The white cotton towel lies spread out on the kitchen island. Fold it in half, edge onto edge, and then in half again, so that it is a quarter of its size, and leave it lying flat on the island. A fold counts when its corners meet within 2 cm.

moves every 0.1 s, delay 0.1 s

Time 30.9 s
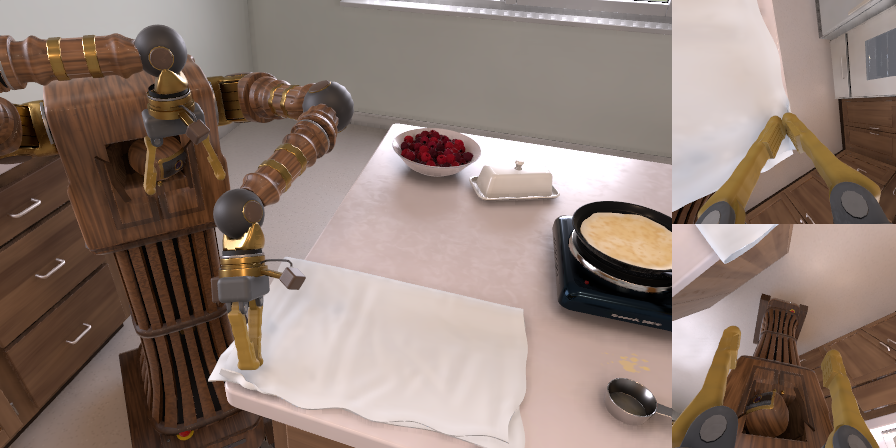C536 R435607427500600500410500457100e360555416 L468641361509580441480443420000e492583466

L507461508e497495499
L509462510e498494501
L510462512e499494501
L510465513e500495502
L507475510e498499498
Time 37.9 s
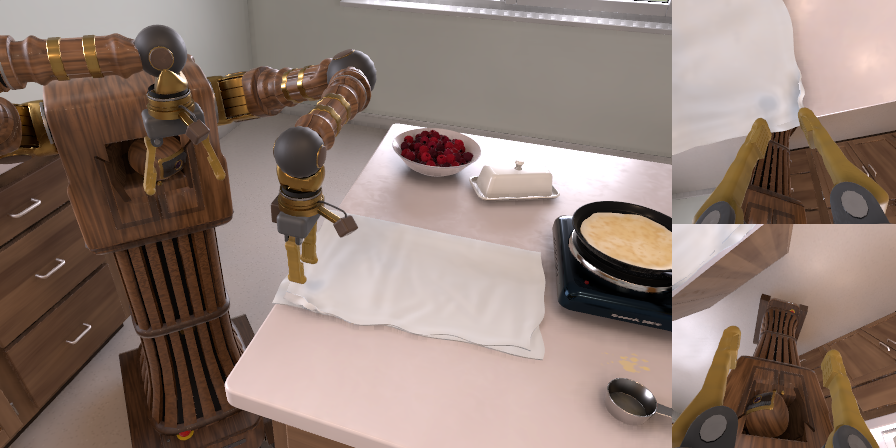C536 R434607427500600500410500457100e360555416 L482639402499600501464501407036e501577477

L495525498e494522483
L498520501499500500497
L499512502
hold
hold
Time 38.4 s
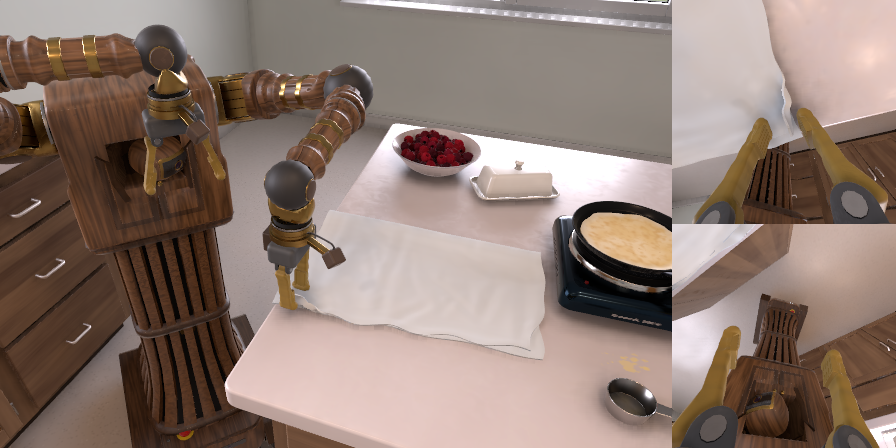C536 R435607427500600500410500457100e360555416 L481647401499600500463500407033e501581476

L499499502500500500489
hold
hold
hold
L500499502500500500488
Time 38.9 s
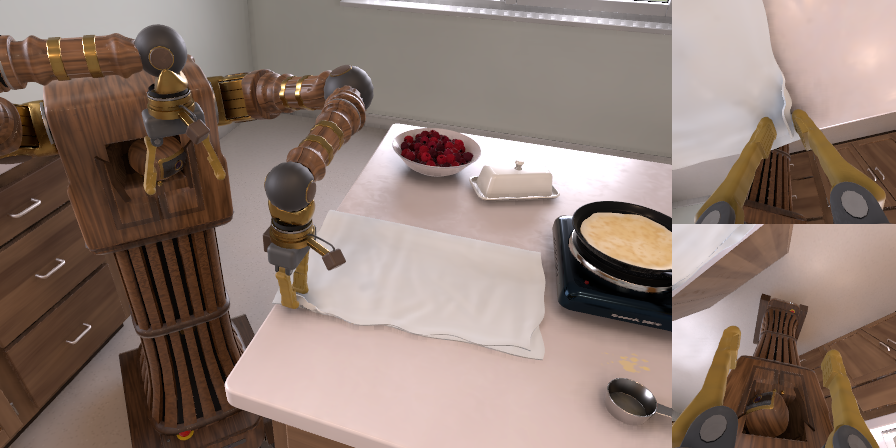C536 R435607427500600500410500457100e360555416 L481647401499600500463500407022e501581476

hold
hold
hold
L499499502500500499490
hold
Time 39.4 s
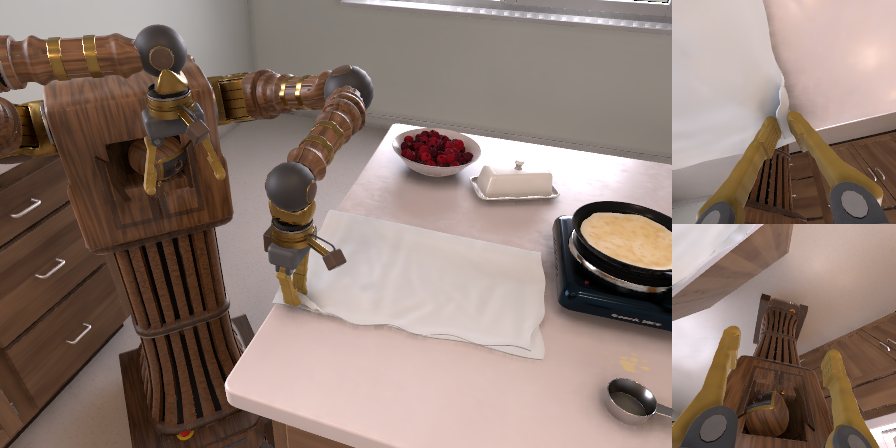C536 R435607427500600500410500457100e360555416 L481647401499600500463500407007e501581476

hold
hold
hold
hold
L499498502
L500490502
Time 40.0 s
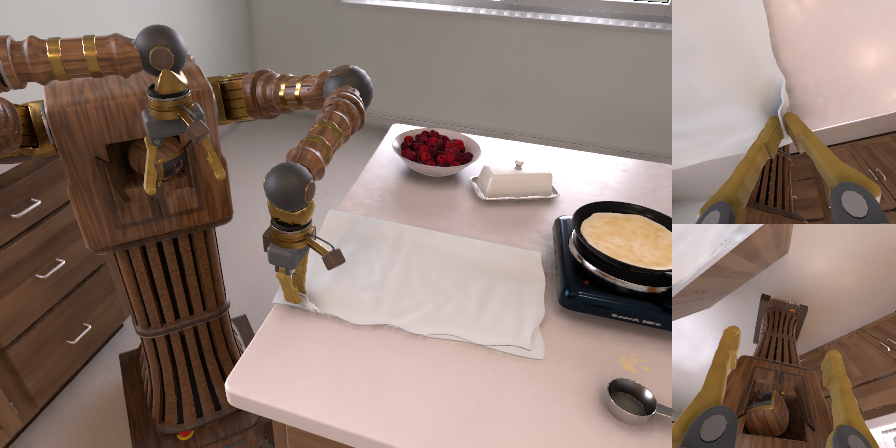C536 R435607427500600500410500457100e360555416 L481647401500600501463501407002e501581476

L501480503
L502470503
L503465504
L505463505
L506463506e492496494
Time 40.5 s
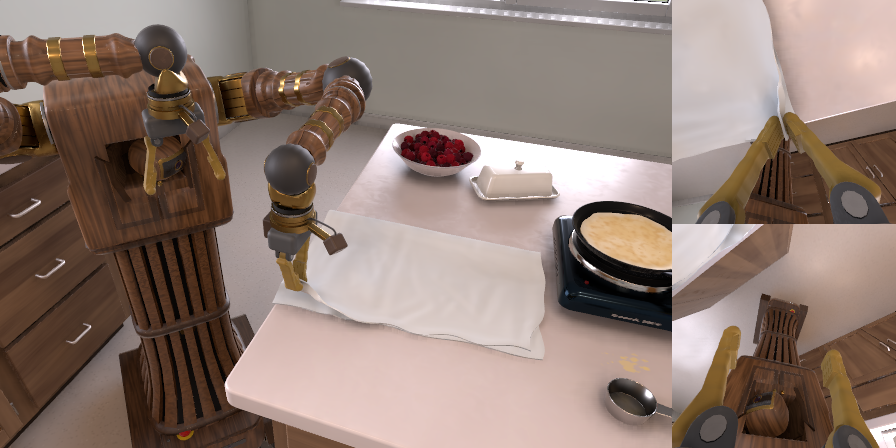C536 R435607427500600500410500457100e360555416 L482637401500600500463500407002e500575478

L508462507
L508465507
L505475506
hold
L500496503
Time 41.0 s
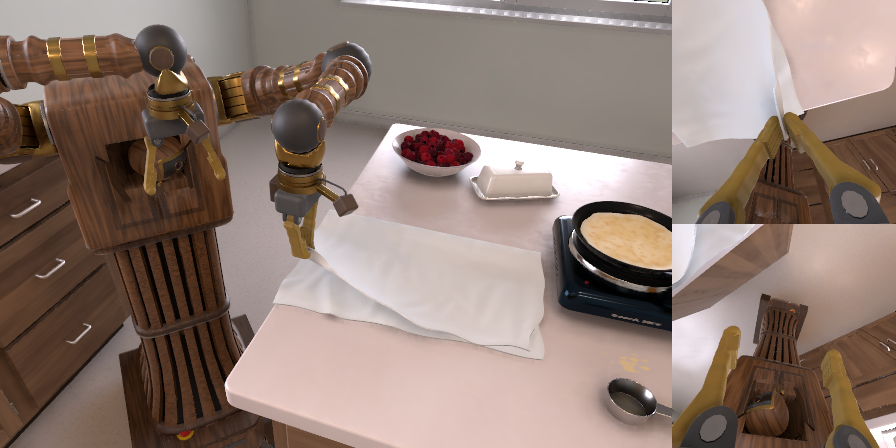C536 R435607427500600500410500457100e360555416 L485623403500600500463500407002e500571480

hold
hold
hold
hold
hold
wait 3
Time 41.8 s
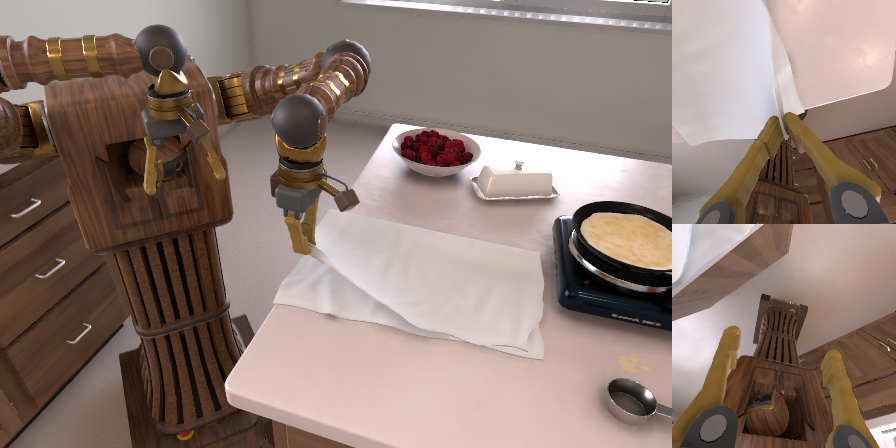C536 R435607427500600500410500457100e360555416 L485622403500600501463501407002e500571480

hold
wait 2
L500499502
L504499500
L509499498
L509500496
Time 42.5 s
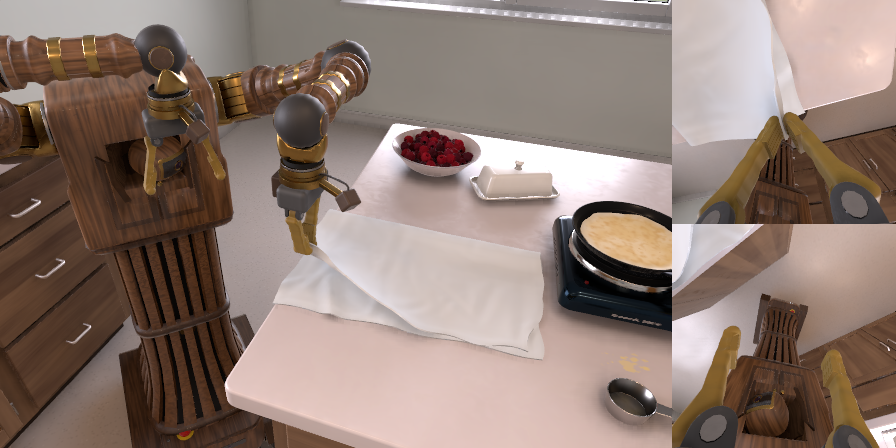C536 R435607427500600500410500457100e360555416 L487622403500600501463501407002e500571480

L507500495
L503500497
hold
hold
hold
L499499502
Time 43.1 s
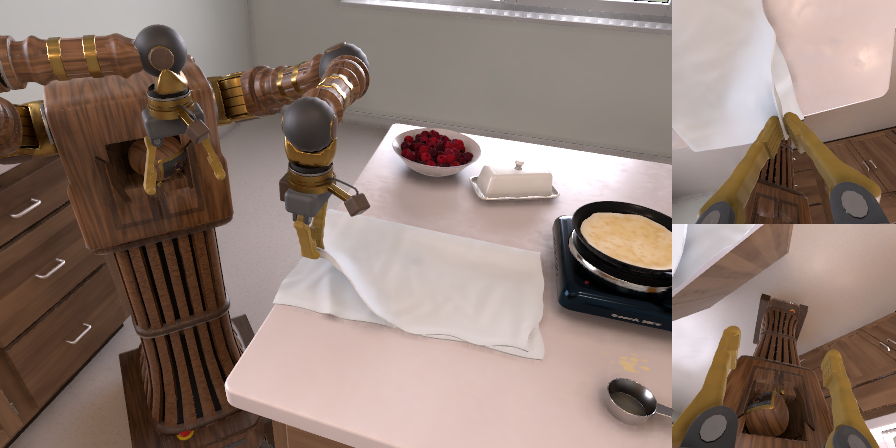C536 R435607427500600500410500457100e360555416 L489623401500600501463501407002e499572479

hold
hold
hold
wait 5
L492510503
L486520503
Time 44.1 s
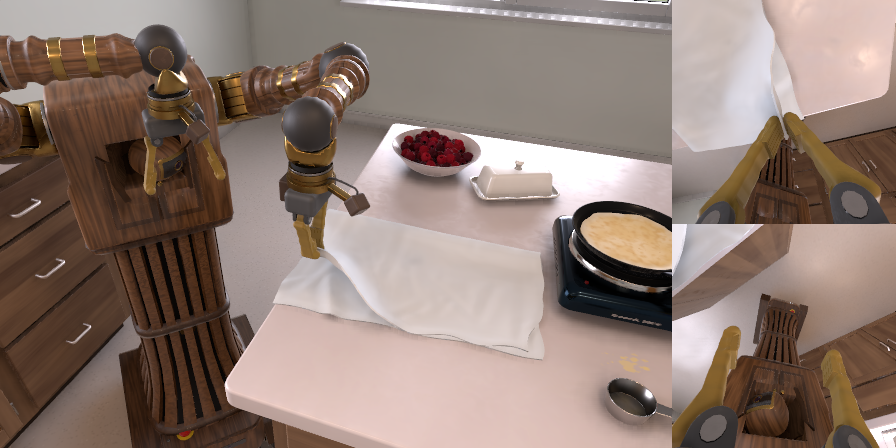C536 R435607427500600500410500457100e360555416 L488624401500600501463501407002e499572479

L481529503
L482530503e497521484
L484532503
L488532502
L492530501
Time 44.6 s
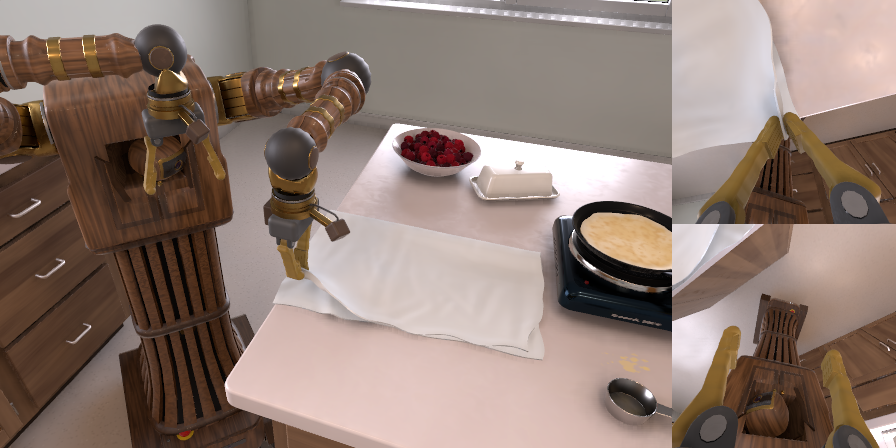C536 R435607427500600500410500457100e360555416 L482637401500600501463501407002e500577477

L494526500
L496521500
L498517500
L500511499
L503505496
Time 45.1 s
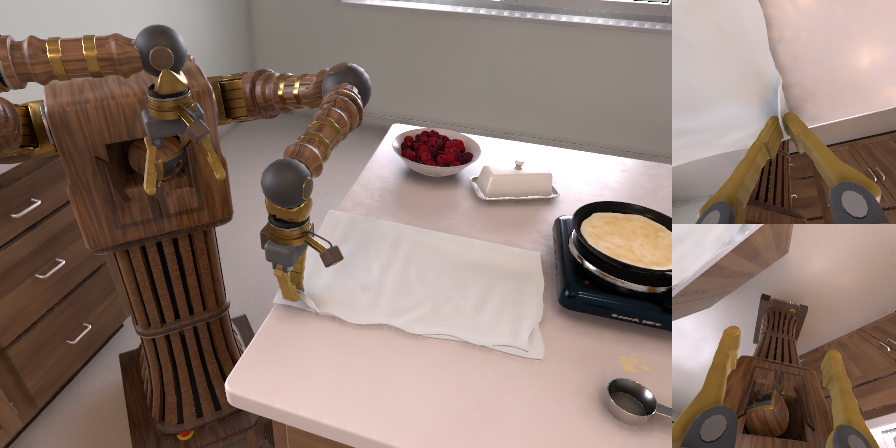C536 R435607427500600500410500457100e360555416 L480646400500600501463501407002e500580475

L505501494
L505499493
hold
L501499499
hold
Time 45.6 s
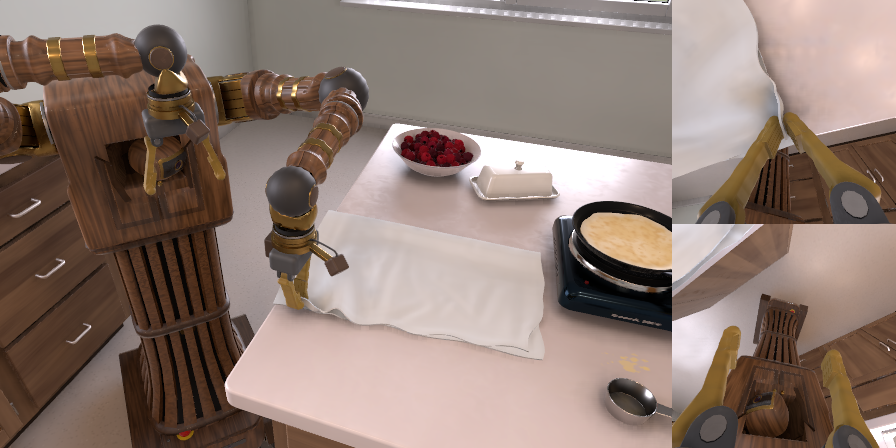C536 R435607427500600500410500457100e360555416 L482647397500600501463501407002e499581473

hold
hold
hold
hold
hold
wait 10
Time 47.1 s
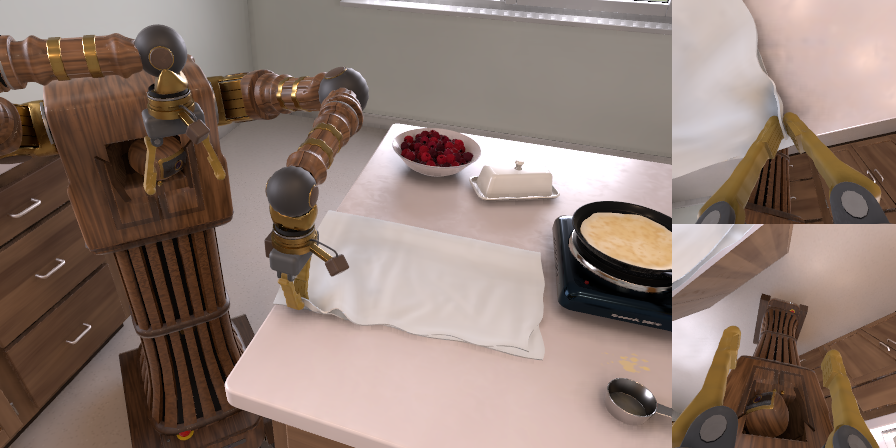C536 R435607427500600500410500457100e360555416 L482647397500600501463501407002e499581473

hold
hold
hold
hold
hold
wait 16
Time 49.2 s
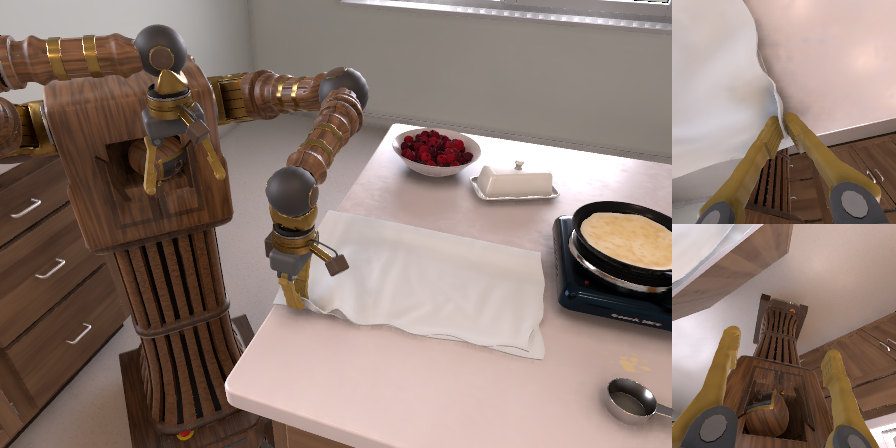C536 R435607427500600500410500457100e360555416 L482647397500600501463501407002e499581473

hold
hold
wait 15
L498500499500500500512
L497500496500500500524
L495501492
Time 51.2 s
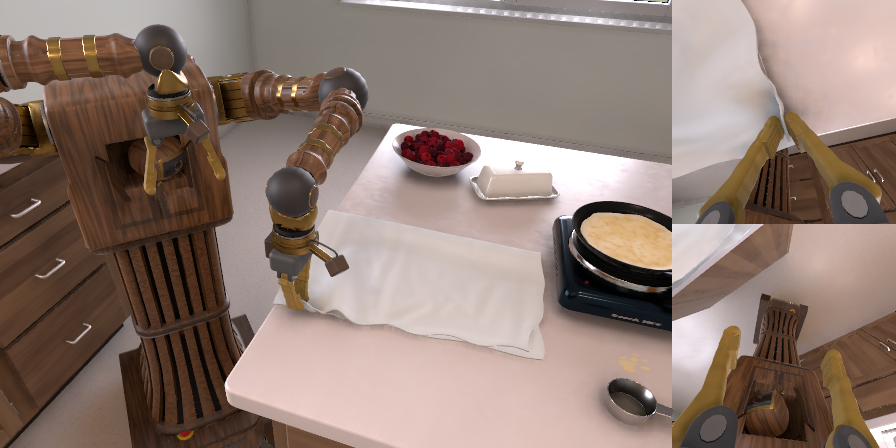C536 R435607427500600500410500457100e360555416 L482647396500600501463501407017e498581472

L494501489
L493501488
L492501488
L491500488
L492497488
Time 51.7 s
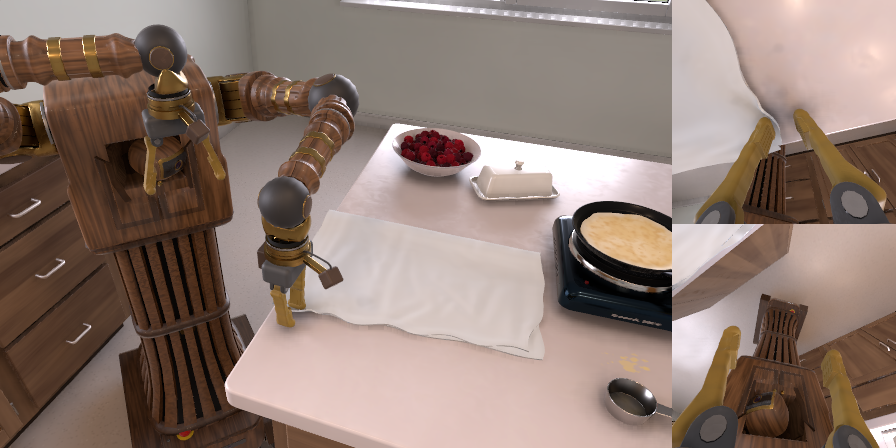C536 R435607427500600500410500457100e360555416 L479647390500600501463501407026e493583467

L495481491e478510480
L502464495499501499500
L516459500496503496500
L530466503493506491500
L543480506491509488500
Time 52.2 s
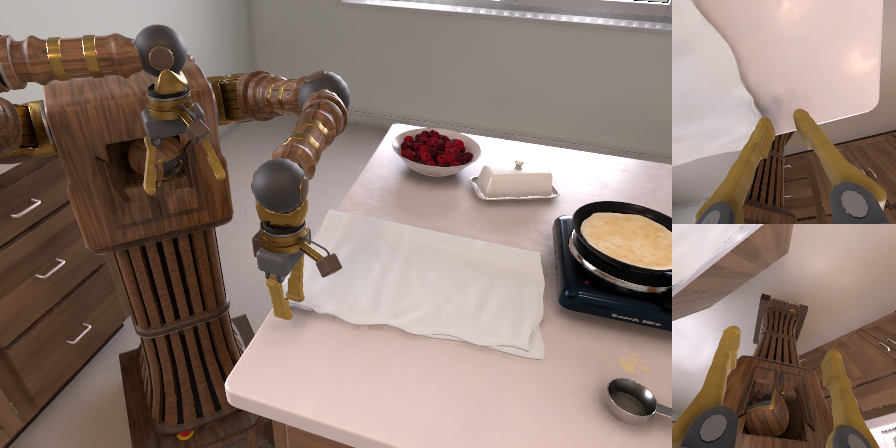C536 R434607427500600500410500457100e360555416 L483636387504600497460499408026e491578467

L549489506489510486503
L552494507489510485503e517504514
L551495507489510485500e518507516
L551496507489511485500
R501500501499499499488 L551496507489511485500
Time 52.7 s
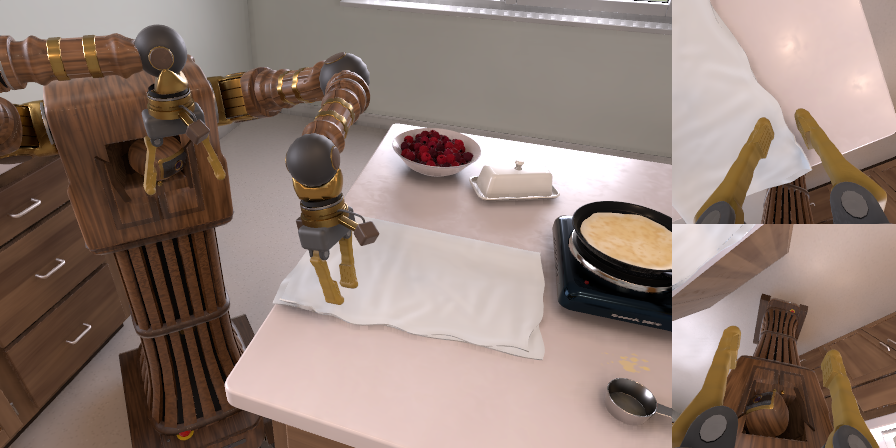C536 R435607427500600500410500457100e359555416 L505632389523595479446495416029e502575479

R511506496497494497500 L551495507489511485500
R523513490494488494478 L551495508489510485500
R532519485493484493500 L551495507489510485500e516514517
R536521483492483491487 L551495507489511485500
R536521483492483491500 L550495507489511485500
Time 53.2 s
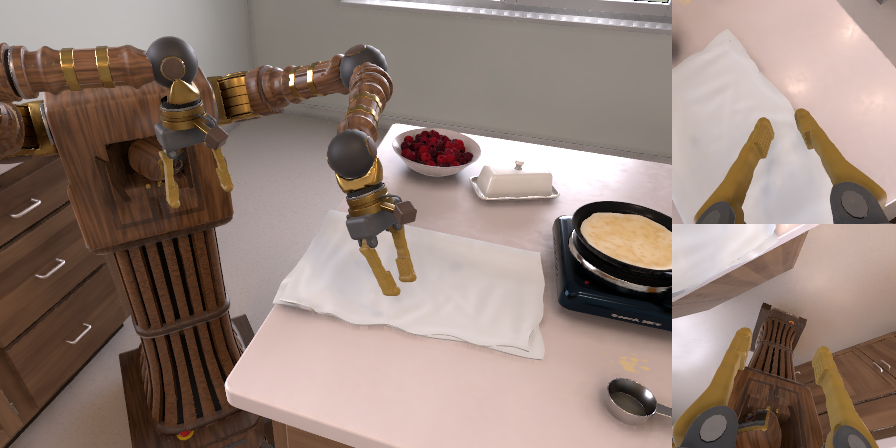C536 R444613423508599494418503443066e365559415 L528631391539583459432496427029e511577493

R536520484491483490487 L550497507489510485500
R535520484491482491500 L549504502490509487500
R536520484491482491487 L547514496493507490500e504525491
R536520483491482491500 L543524489e498529475
R536520483492482490487 L537528485e493532464
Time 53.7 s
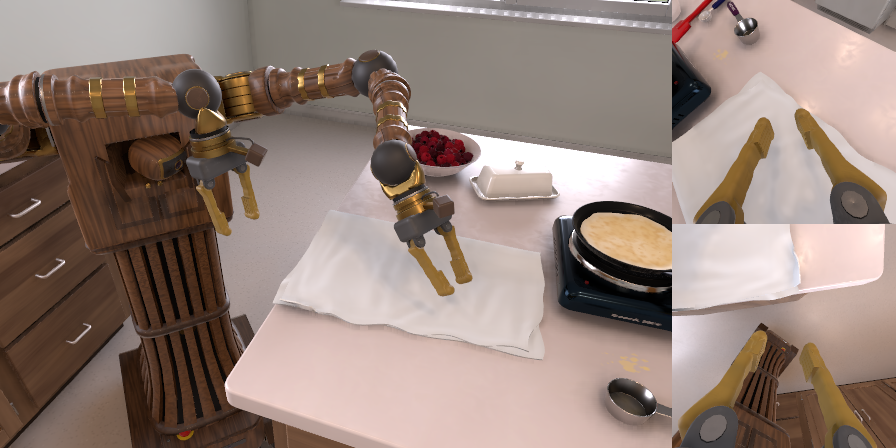C536 R461622415524596486437504423041e372566414 L550634390546570445423501437029e516583499

R535520484492482490500 L523522489e491524466
R535520484492483490488 L509512495499500500500
R536522485492484491500
R536524485492486492500
R535529486494490494500 L498499503
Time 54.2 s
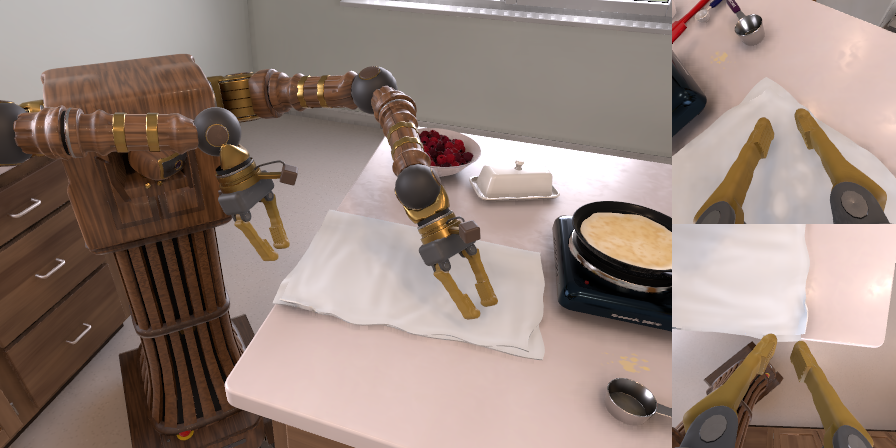C536 R477631408540590483458501409019e379576413 L556640387546569444422500437029e515588495

R531530488497494496500
R521522493
L498499503
R501503501499500499500
hold
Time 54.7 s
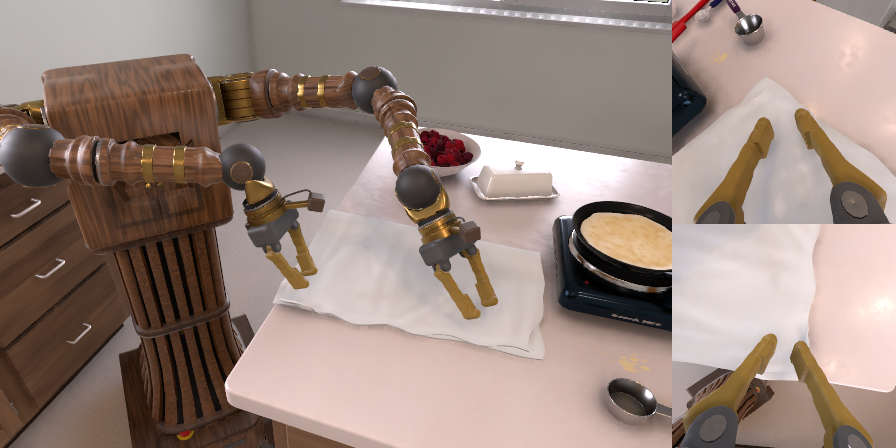C536 R486640404543589483463500407019e385584415 L556640387546569444422500437029e515588495

R499499502
hold
hold
R488500503498500494493
R477501505495499489488
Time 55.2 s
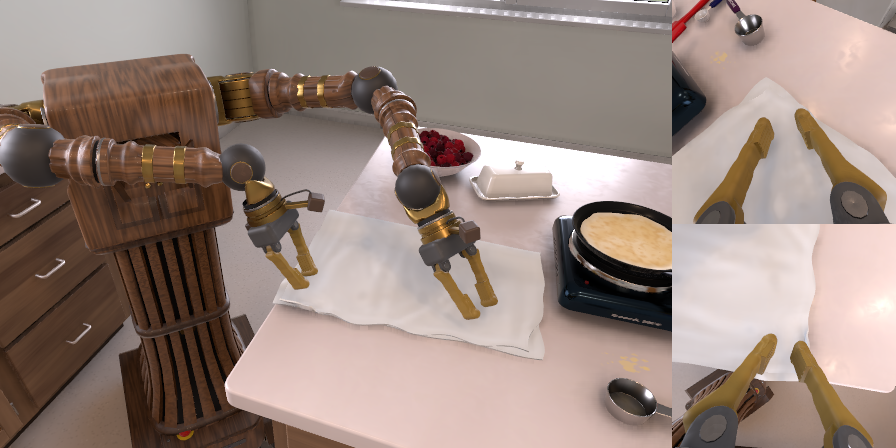C536 R485640404545588482463500407015e384583414 L556640387546569444422500437029e515588495

R467502507494498485500
R465503508494498484495
R469507508495498485500
R475510507496498487500 L499500503
R486514505497498492500 L498504503
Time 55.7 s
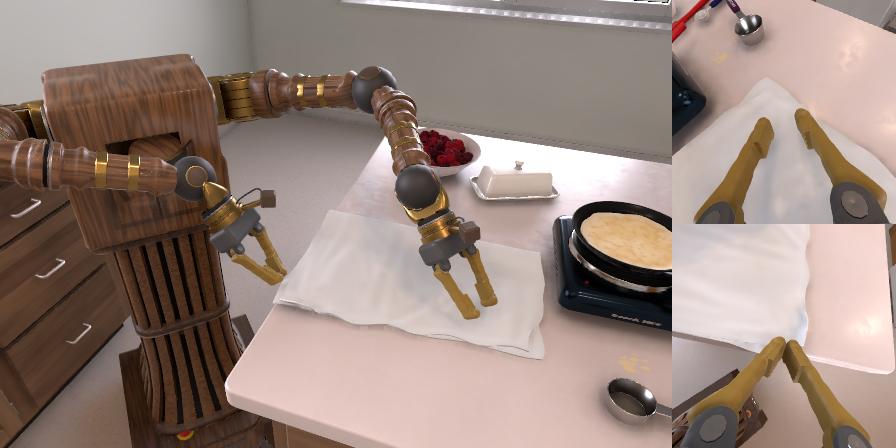C536 R472642406564573477466500406000e366579404 L556640387546569444422500437029e515588495

R497517502 L498509503
R505516500 L498513503
R506513500500500500500 L499513503
R505510499 L498512503
R504507500 L498511503
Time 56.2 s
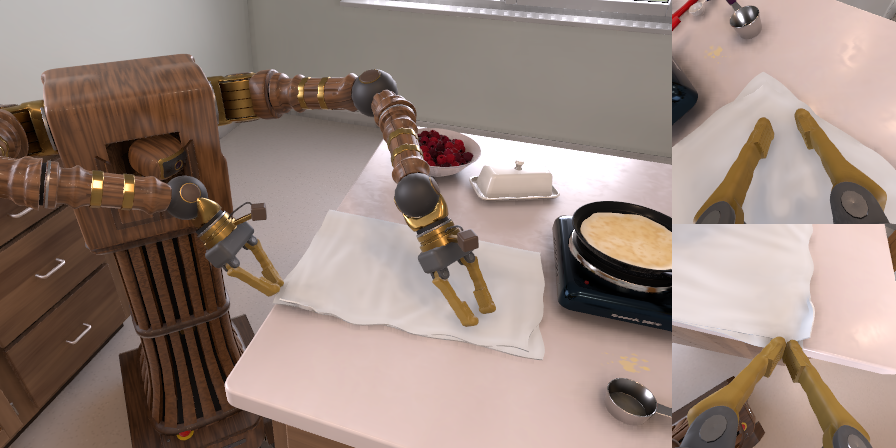C536 R473648406567571476467500406000e366584403 L556645387546569444422500437029e515589494

R503505500 L498508503
L500504502
L501501501
L503501499
L505501498
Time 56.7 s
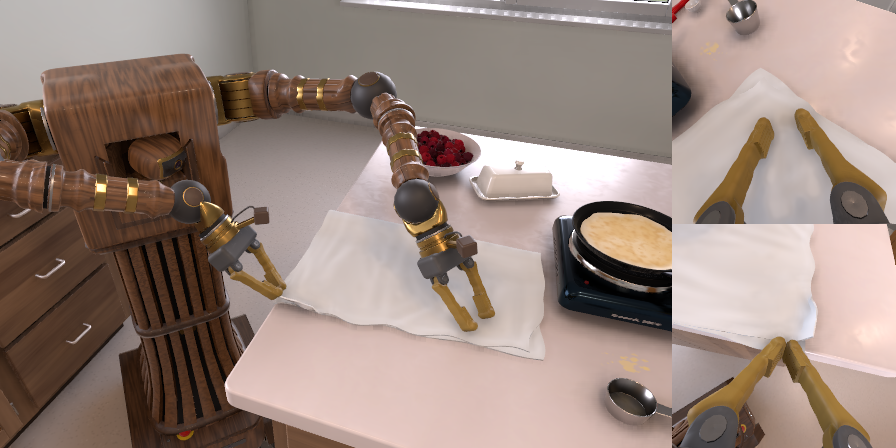C536 R474649405567571476467500406000e367585403 L557646386546569444422500437029e515590493

L505501498
L503501500
hold
L500501503
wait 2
L501501502
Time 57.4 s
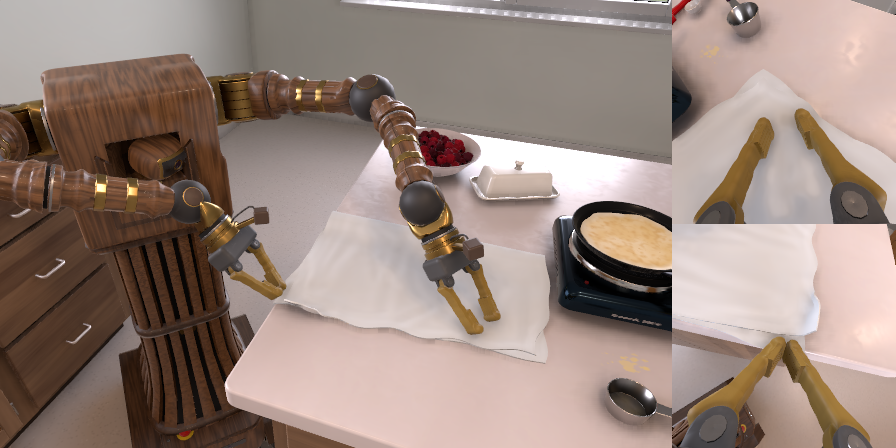C536 R474649405567571476467500406000e367585403 L558646385546569444422500437029e514591491

R499500502 L502500501
R492493504 L502495501
R483484507500500501510 L499487503500500500505
R470474507501498504507 L491470509
R460467504502496509510e471476498 L482456516500499500507e498487503
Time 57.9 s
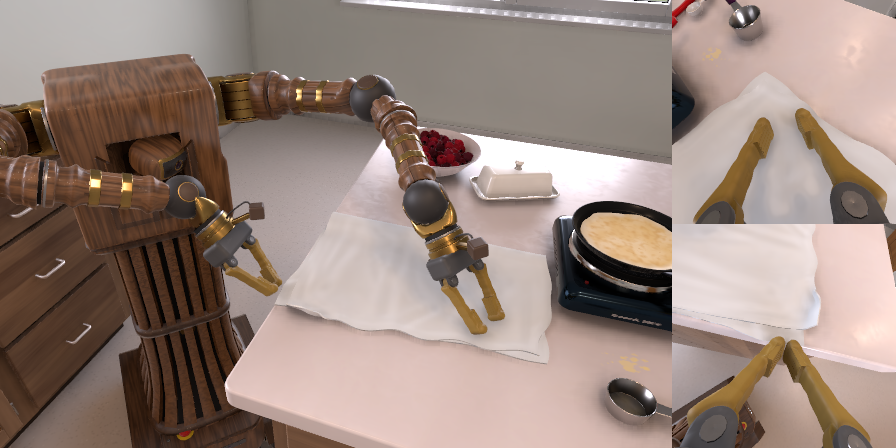C536 R469645406566571477467500406006e363580403 L559643385545569444422500437034e514589492

R453465499503494514500e467475499 L475455520499494502500
R450466496504492518510e468481499 L472464521499489505500
R449466495505491520500 L473478519499484507500
R449467494505490521506 L475489518499481509504
R449466494505490521500 L476496517499480510500
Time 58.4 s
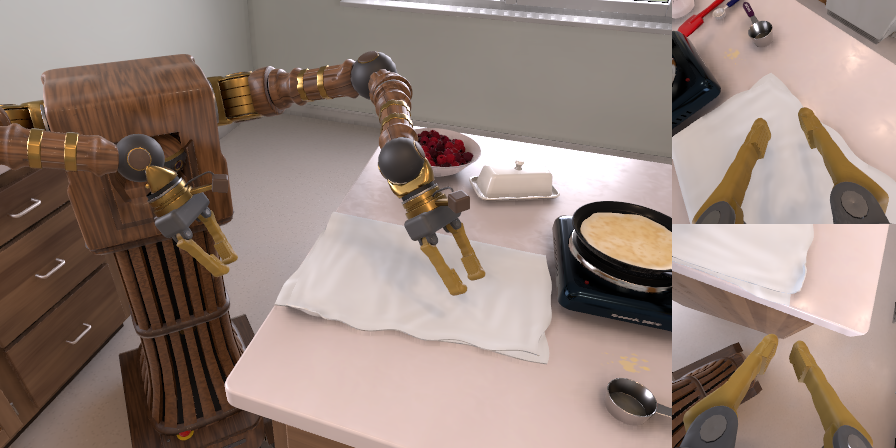C536 R449630404548587487478497403023e347568403 L548629392549571450434494425041e515580499

R449466494505490521507 L476498516499479510500
R448465494506491521500 L476498516499479510500
R451467495505491519500 L476498516499479510504
R465476497504494514500 L477499516499479511500e491501479
R482487500 L477498516499479511503
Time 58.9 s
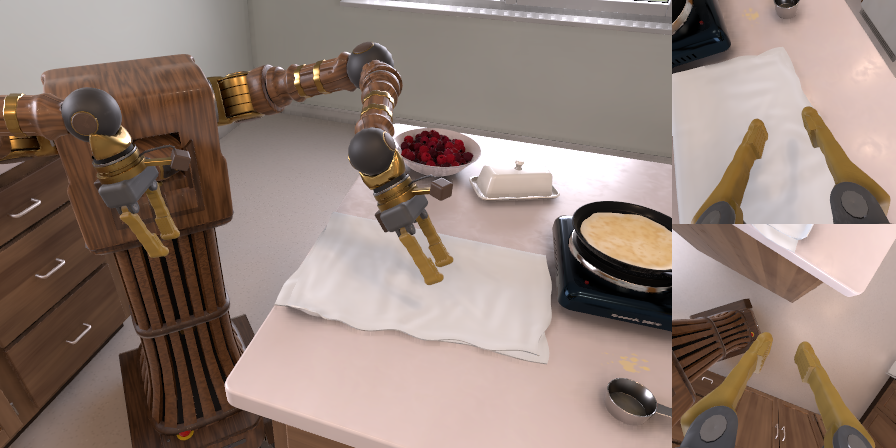C536 R428617400524597498491500400030e338564404 L538628398551578464462483409045e512576497

R494496501 L476499516499479511500
L476498515499480510500
L475498516499480510500
L476498516499480510504
L476498516498479510500
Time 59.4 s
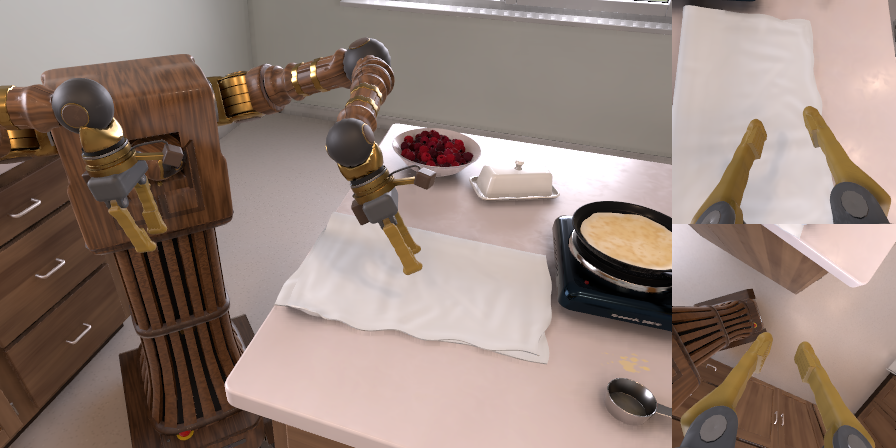C536 R427616400521598499492500400030e338564405 L528628404547585478495477403052e510573495

L476498515498479510500e492503482
L475498515499479510500e493505482
L476498516499480511505
L476498516499480510500
L476498516499479510500
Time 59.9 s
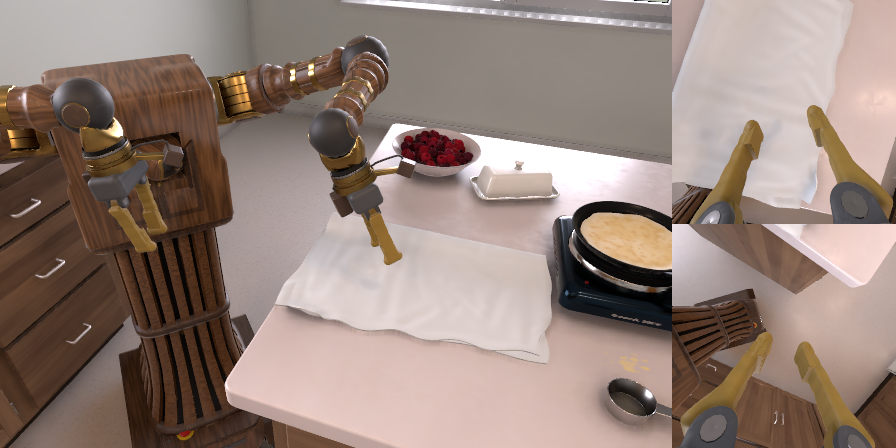C536 R427616400521598498492500400030e338564405 L517627410539591489528476407057e509572494

L475498515499479510500
L475498515499479511504
L475498515499480511500
L475497515498480510500
L475497515498480510500e498506490
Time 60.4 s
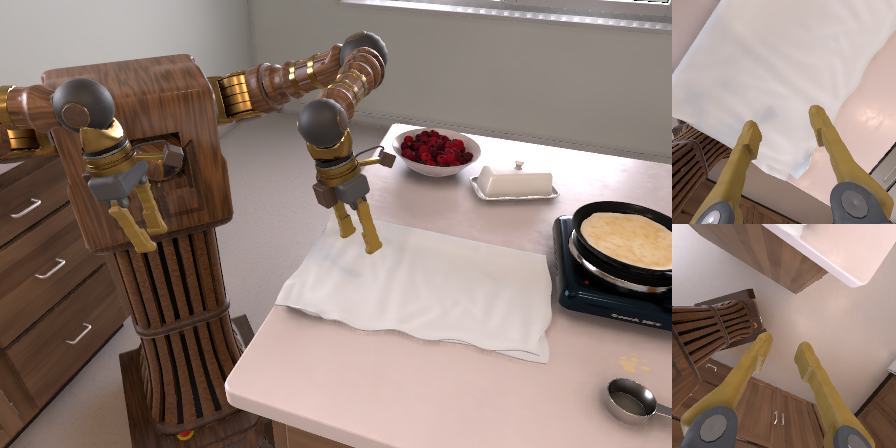C536 R427616400521598498492500400030e338564405 L507627416527596497559481422061e509570495

L475497515499479510505
L476498515499479511500
L476498514499479511500
L475498514498480511500
L475498515499480510504
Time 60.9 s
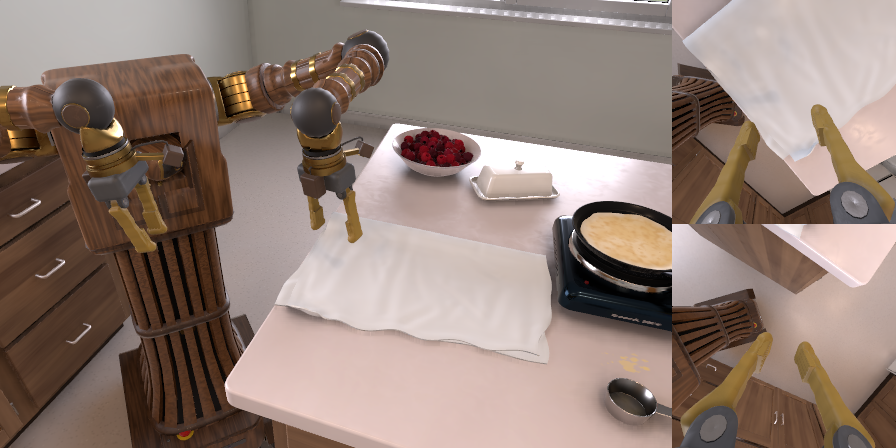C536 R427616400521598499492500400030e338564405 L496626421512599500583490445066e510571497

L475497515499480510500
L477497514499481510500
L483498510499486507500e501507493
hold
hold
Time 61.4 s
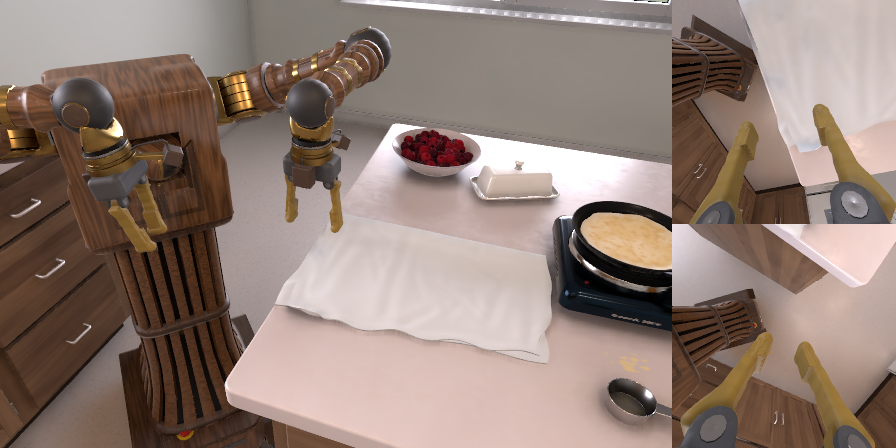C536 R427616400521598498492500400030e338564405 L488625426500600500594500466070e512571501

L499499501
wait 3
R499499502
hold
R499498503
L499499502
R499499502
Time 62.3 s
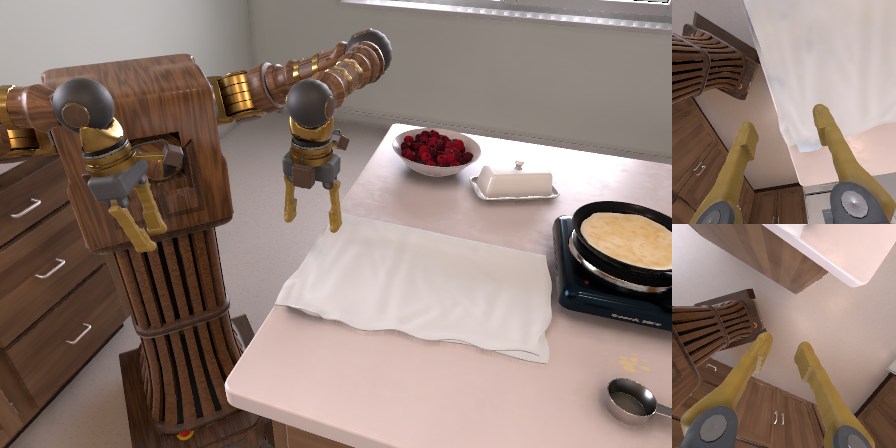C536 R427616400521598498492500400030e338563405 L488625426500600500594500467070e512571501

hold
hold
L500517502500500500481
L500534501500500500465
L501547501
L500546501
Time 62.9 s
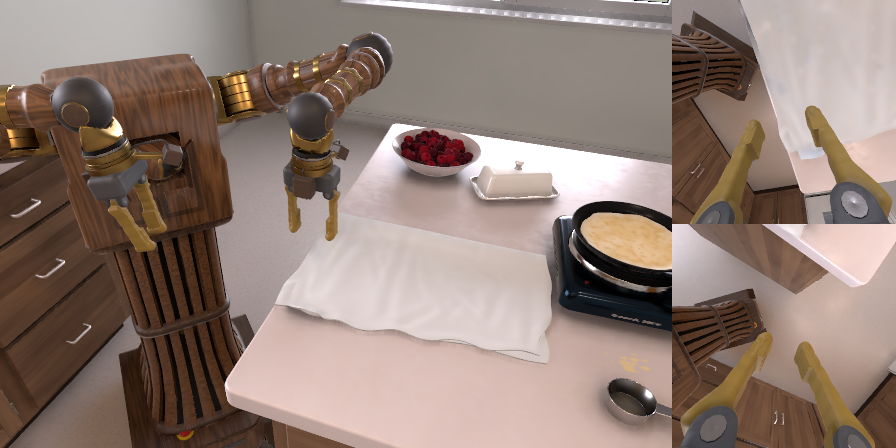C536 R427616400521598498492500400030e338563405 L488635426500600500594500466035e513574500

L500537502e502521485
L499528502
L500520502
L499515501499500500491
L501508501
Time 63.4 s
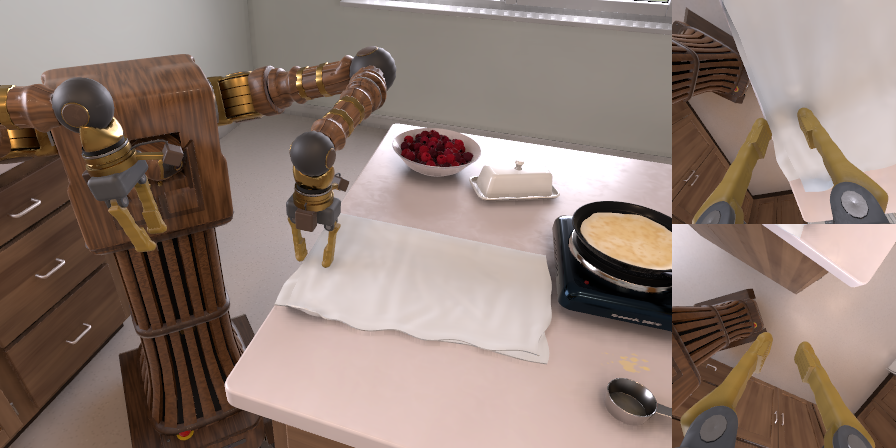C536 R427616400521598498492500400030e338564405 L488648426500600500594500466032e514579499

L503503500500500500486
L505501500
L505501500500500500491
L505501500
L505500500500500500495
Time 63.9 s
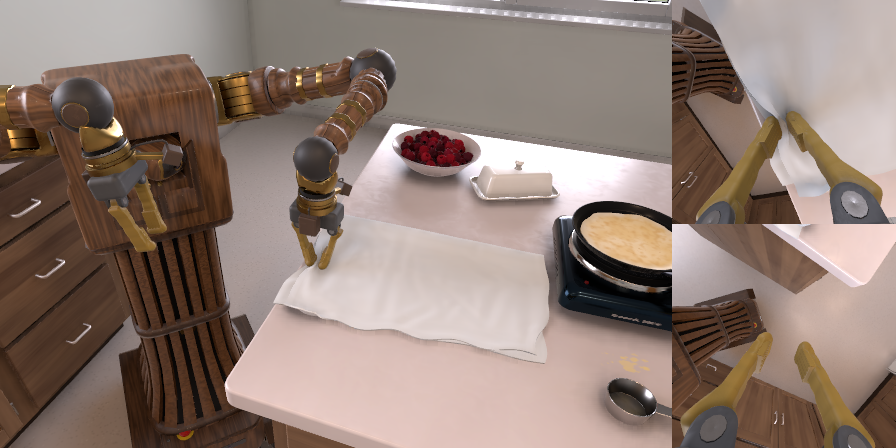C536 R427616400521598498492500400030e338564405 L490649425500600500594500466008e514580499

L505500500
L504499500
L503499500
L500498501
L490492505
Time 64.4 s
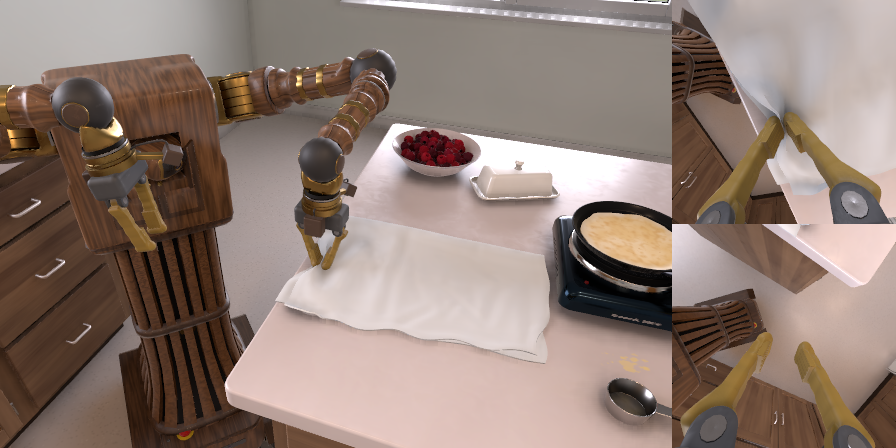C536 R427616400521598498492500400030e338564405 L492649424500600500594500466002e514580498

L477483510
L464474515
L456469517e491487490
L452467519
L452465519
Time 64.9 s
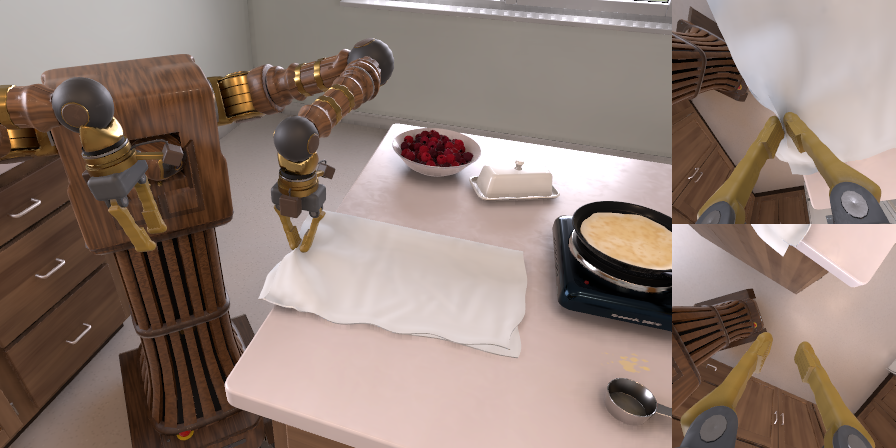C536 R427616400521598499492500400030e338564405 L478639429500600500594499466002e512574499

L460461516
L474459511
L502465501e495495495
L530476493
L549490488
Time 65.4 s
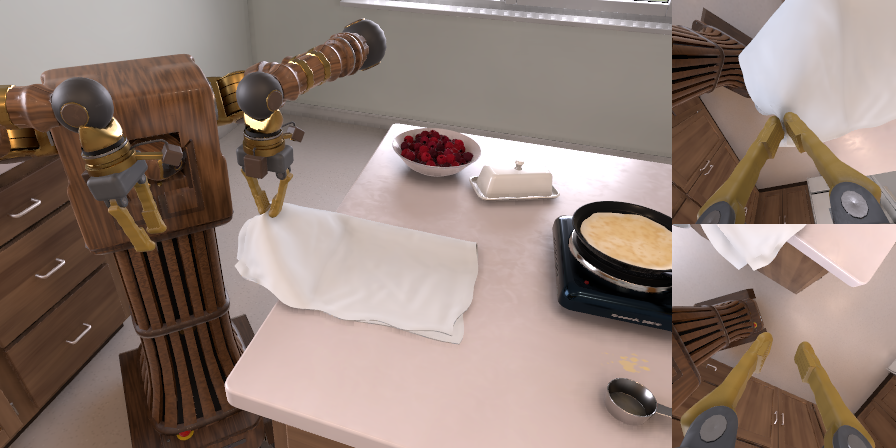C536 R426616400521598498492500400030e338564405 L471623432500600500594499466002e509567500

L557499487
L558504487
L560506487e505518490
L560507487500500500490e503518486
L560507487e501517482
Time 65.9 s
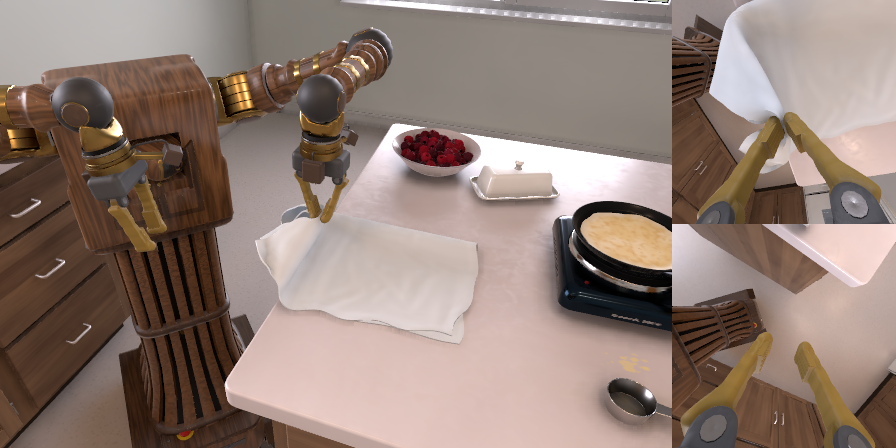C536 R427616400521598498492500400030e338564405 L500625425498600501594502466002e513573503

L559506487e498514478
L559506487e495512474
L559506487e492513469
L556506489e490514466
L539505494
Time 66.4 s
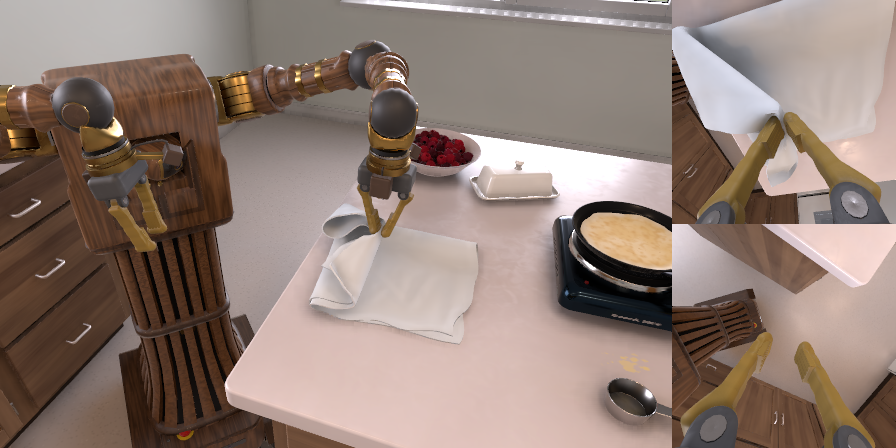C536 R427616400521598498492500400030e338564405 L523627419498600501594502466002e513577498

hold
L505500501
hold
hold
hold
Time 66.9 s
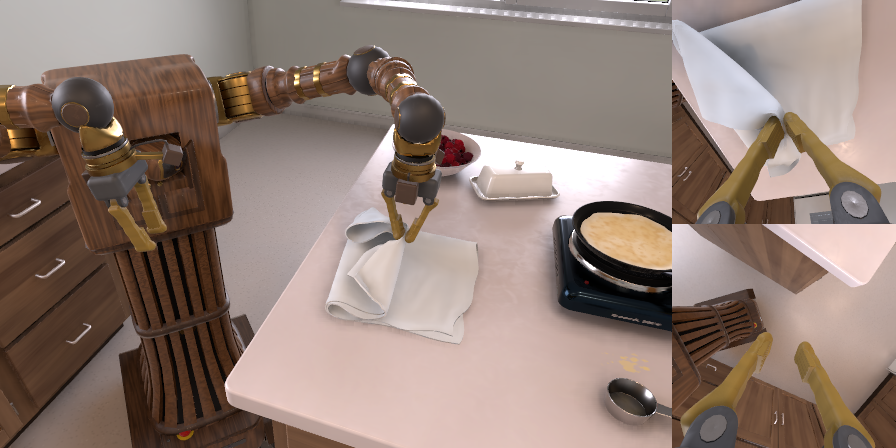C536 R427616400521598498492500400030e338564405 L528628418499600500594501466002e513578496

hold
hold
hold
hold
hold
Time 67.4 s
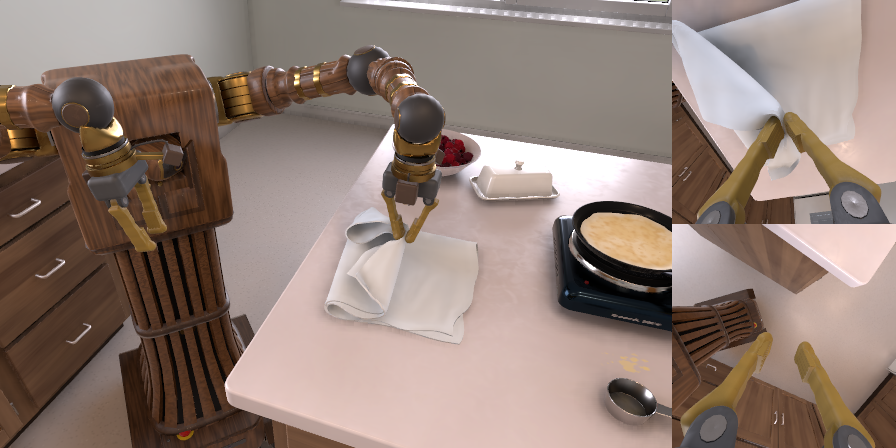C536 R427616400521598498492500400030e338564405 L528628418499600500594501466002e513578496

hold
hold
hold
hold
hold
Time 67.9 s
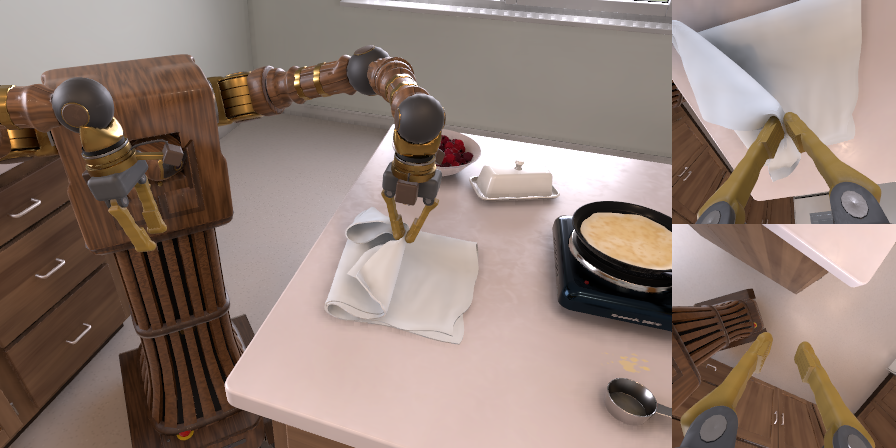C536 R427616400521598498492500400030e338564405 L528628418499600500594501466002e513578496

hold
hold
hold
hold
hold
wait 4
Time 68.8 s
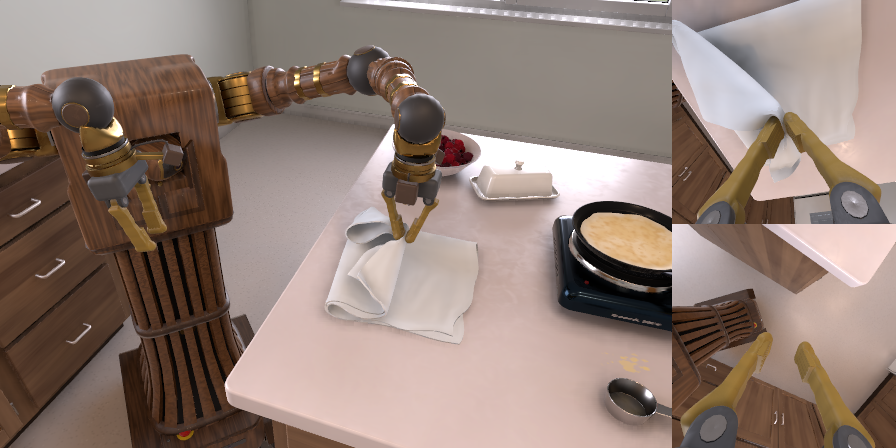C536 R427616400521598498492500400030e338564405 L528628418499600500594501466002e513578496

hold
hold
hold
hold
hold
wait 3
